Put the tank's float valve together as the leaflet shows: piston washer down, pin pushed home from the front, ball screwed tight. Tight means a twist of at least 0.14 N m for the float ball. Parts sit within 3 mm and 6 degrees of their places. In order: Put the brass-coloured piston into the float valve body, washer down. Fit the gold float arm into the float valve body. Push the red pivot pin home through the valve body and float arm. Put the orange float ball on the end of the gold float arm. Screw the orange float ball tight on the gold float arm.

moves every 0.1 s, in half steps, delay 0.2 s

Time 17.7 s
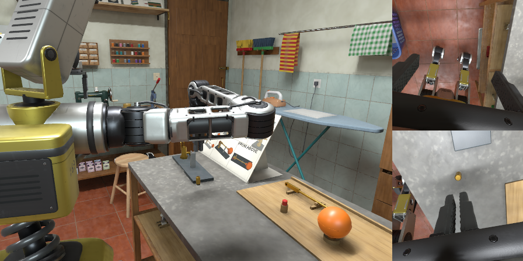C515 R501578476500600500593500538008e538536411 L387534482500600500598500522110e330500442

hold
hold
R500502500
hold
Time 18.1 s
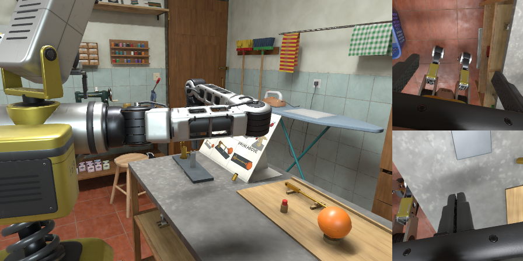C515 R500577477500600500593500537001e538536418 L387534481500600501598500522110e330500442

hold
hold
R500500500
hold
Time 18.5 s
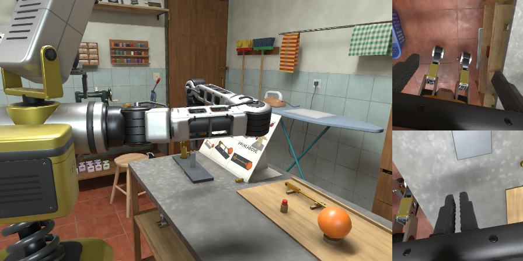C515 R500578478500600500593500537009e538536418 L387534482500600500598500522110e330500442

hold
R514506504503520494505
R527514508507540487508
R536522513510550485500
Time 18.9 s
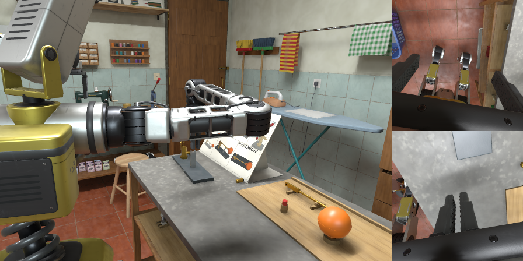C515 R501578478502600500595498532014e538536417 L387534482500600500598500522110e330500442

R541526514512552485505
R545528512514554484500
R545526512517554484504e502504487
R543526513518552486500
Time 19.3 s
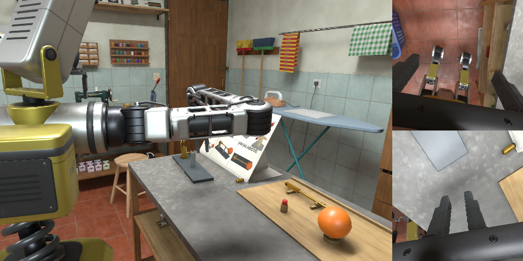C515 R510583481514599506599486494022e538535415 L387534482500600500598500522110e330500442

R541526514520552487504
R542528512520552487500
R544528511523550488500
R545530512524550490500
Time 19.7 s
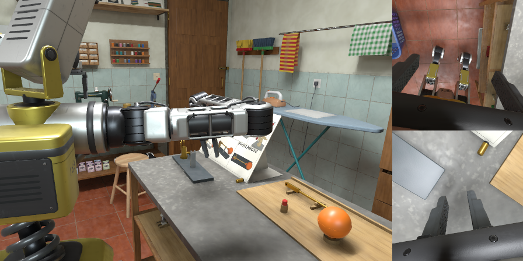C515 R519589484527596512587481455030e538535413 L387534482500600500598500522110e330500442

R546532514527550490500
R547536516529550491500
R548542513529548491500
R543548513528542492500
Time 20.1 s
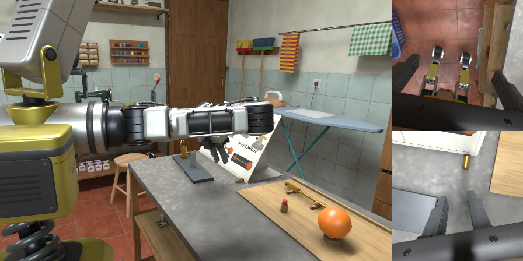C515 R529596487539590517563488423030e538535413 L387534482500600500598500522110e330500442

R536550513524536494500
R522532507516522496500
R508512503
hold
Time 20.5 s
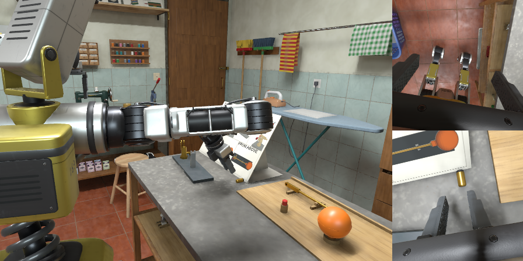C515 R537605489548585521541499409030e538535415 L387534482500600500598500522110e330500442

hold
R512518498
R525536496
R530542500
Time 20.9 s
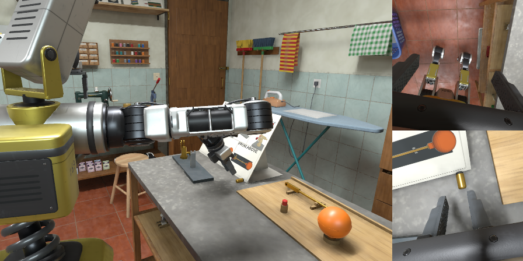C515 R537607489548585521541500409030e538535415 L387534482500600500598500522110e330500442

R522536507
R517530507
R514522504
R507512501
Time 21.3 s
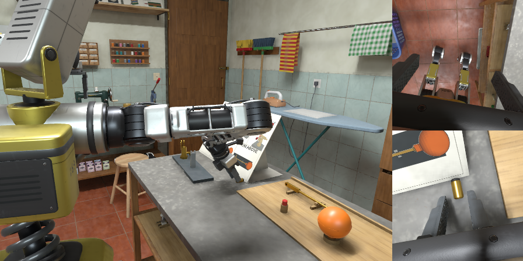C515 R542614490548585521541500409030e538536417 L387534482500600500598500522110e330500442

hold
hold
R500500500500500500493
hold
hold
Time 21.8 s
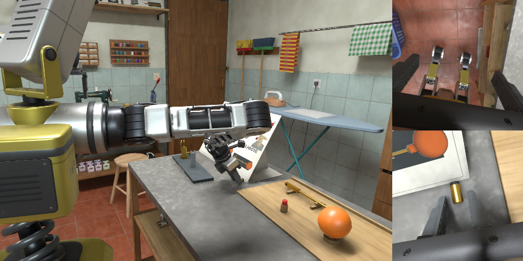C515 R544616490548585521541500409030e538536418 L387534482500600500598500522110e330500442

hold
R498500501500500500486
hold
R500500500
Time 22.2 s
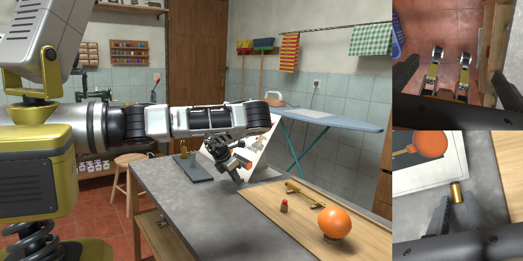C515 R544617490548585521541500409015e538536418 L387534482500600500598500522110e330500442

hold
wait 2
R497474499501500502500
R493444504503502505500
R476424519514508518500e502494470
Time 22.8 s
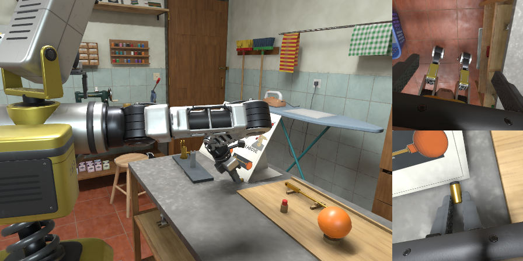C515 R543615490548585522541500409015e538536417 L387534482500600500598500522110e330500442

R462418538524516533500e502504474
R448418555527520542500
R438422567527522547500
R433434570525522548500
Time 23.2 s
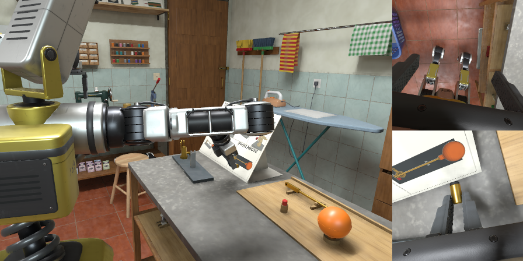C515 R538600495535589529532517407015e538535412 L387534482500600500598500522110e330500442

R434444569522522550500
R436456568520522551500
R438462567516522552500
R440470566515522553500
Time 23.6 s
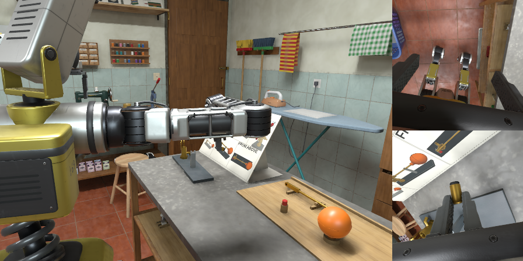C515 R522585511505591542502542409015e538538419 L387534482500600500598500522110e330500442

R442474565511522555500
R441480563508522557500
R440484561505520556500
R438492562502518555500
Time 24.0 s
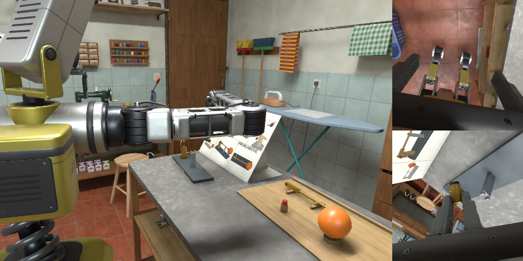C515 R509580525476583550470543415015e536539427 L387534482500600500598500522110e330500442

R437500565499516557500
R436512568497514558500
R437526565494512557500
R447544553491510552500
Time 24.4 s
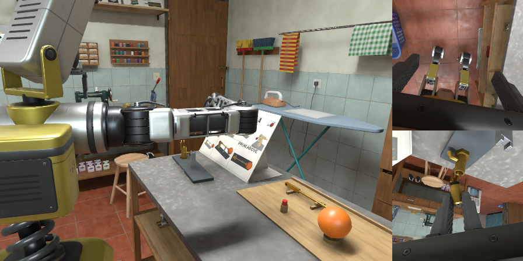C515 R497579537453570553447526419015e534541435 L387534482500600500598500522110e330500442

R462554538492508545500
R481538519496504527500
hold
hold
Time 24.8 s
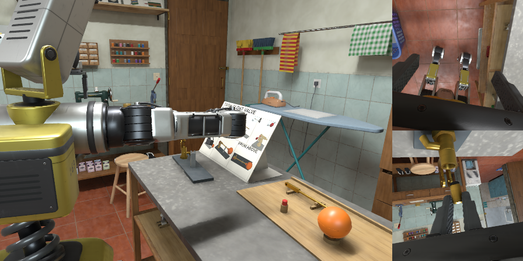C515 R487589548434553553437500422015e527548447 L387534482500600500598500522110e330500442

hold
hold
R502506499
R503510501
R503512501
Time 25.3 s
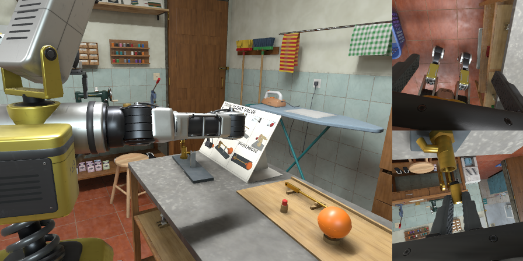C515 R487589547434552554437500422015e528548447 L387534482500600500598500522110e330500442

R503512501
R503512501
R503512501
R503512501
